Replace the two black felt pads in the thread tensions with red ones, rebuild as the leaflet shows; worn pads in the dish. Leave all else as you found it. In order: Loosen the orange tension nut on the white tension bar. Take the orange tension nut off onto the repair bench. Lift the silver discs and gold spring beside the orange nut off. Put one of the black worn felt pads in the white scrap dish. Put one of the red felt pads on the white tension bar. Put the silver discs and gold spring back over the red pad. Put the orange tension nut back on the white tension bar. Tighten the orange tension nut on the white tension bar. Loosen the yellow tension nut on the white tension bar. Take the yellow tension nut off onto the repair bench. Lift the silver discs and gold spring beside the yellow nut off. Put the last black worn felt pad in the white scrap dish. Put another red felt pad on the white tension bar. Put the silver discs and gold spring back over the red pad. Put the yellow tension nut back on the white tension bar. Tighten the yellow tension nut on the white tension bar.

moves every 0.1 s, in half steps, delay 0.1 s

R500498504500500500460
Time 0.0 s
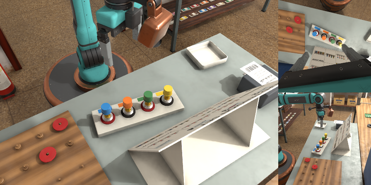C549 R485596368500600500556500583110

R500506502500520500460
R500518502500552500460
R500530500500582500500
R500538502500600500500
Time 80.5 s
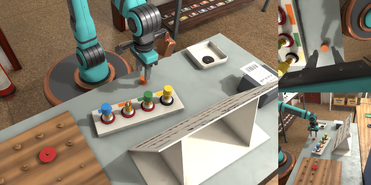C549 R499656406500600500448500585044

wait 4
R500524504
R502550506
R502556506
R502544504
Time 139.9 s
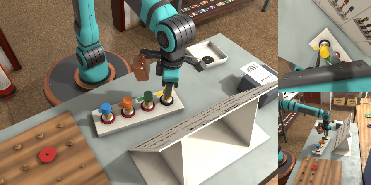C549 R519649379500600500508500400029

R498496502500342500500
R500496502500342500500
R500496502500342500500
R500496502500342500500
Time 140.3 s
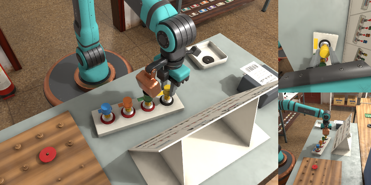C549 R519649379500600500572500431029

R500496502500342500500
R500496502500342498500
R500496502500342498500
R500496502500342498500
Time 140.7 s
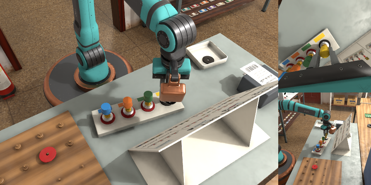C549 R519649379500600500599500516029

R500496502500344500500
R500496502500344500500
R500494502500342500500
R500494502500342498500
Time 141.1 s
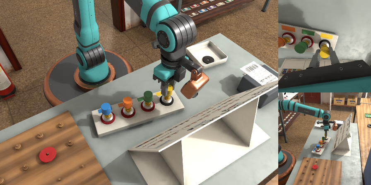C549 R519649379500600500564500577029

R500494502500342498500
R500494502500342500500
R500494502500342500500
R498494502500342500500
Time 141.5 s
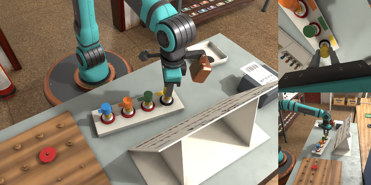C549 R519649379500600500487500599029

R498494504500342500500
R498496504500342500500
R500496504500342500500
R500496504500342500500
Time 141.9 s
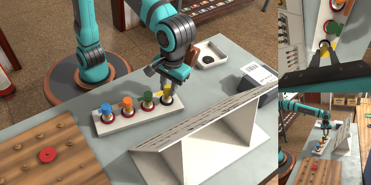C549 R519649379500600500413500549029

R500496504500344500500
R498496504500372500500
R498496504500416500500
hold
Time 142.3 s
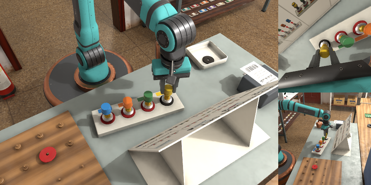C549 R519649379500600500402500482029

hold
hold
hold
R500498502
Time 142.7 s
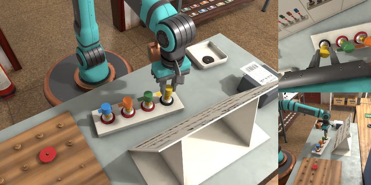C549 R519649379500600500407500464029

hold
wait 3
R498498502500500500514
R498498502500500500510
hold
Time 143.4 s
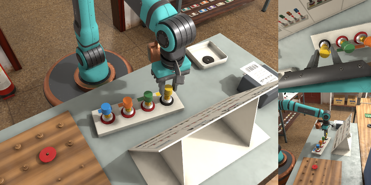C549 R519649379500600500407500464043

hold
R500496504500520500500
R500496504500564500500
R500496504500608500500
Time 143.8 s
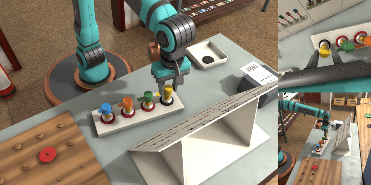C549 R519649379500600500405500467039

R500496502500638500500
R500498502500650500500
R500498502500656500500
R500498502500656500500
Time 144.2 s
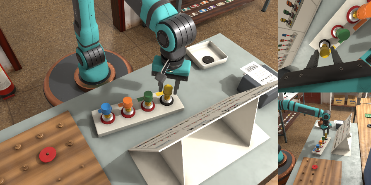C549 R519649379500600500406500534039

R498496502500658500500
R498496502500658500500
R498498502500658500500
R500498502498658500500
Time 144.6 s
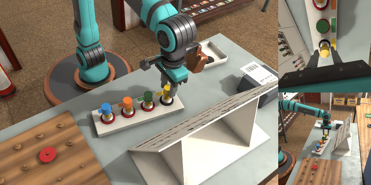C549 R519649379500600500461499592039

R500498502498658500500
R500496504498658500500
R500496504500658500500
R500496504500656500500
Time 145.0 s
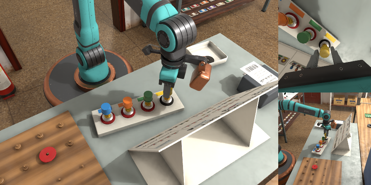C549 R519649379500600500550500586039

R500498502500656500500
R500498502498656500500
R498498502498658500500
R498498502498658500500
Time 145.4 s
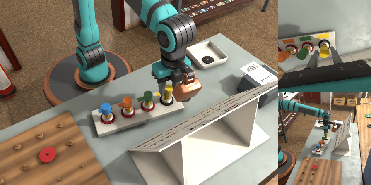C549 R519649379500600500595500532039

R498496502500658500500
R500498502500658500500
R500496502500658500500
R500498502500658500500
